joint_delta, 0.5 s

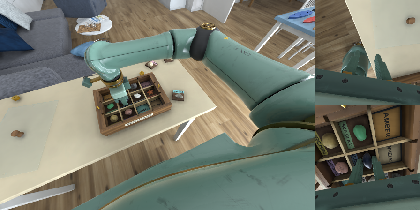R joints 97 11 -90 95 118 -108 28, 476 8 837, 1 0 -100, 100 1 1, 23. L joints 142 100 -103 132 -136 147 -146, 320 422 977, 0 -1 -100, 84 -54 0, 36. Torso joints 214. Base. Camera 184 -26 1230, 46 -20 -86, -40 -92 0

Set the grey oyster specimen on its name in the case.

R500500499500500500500501 B500500500
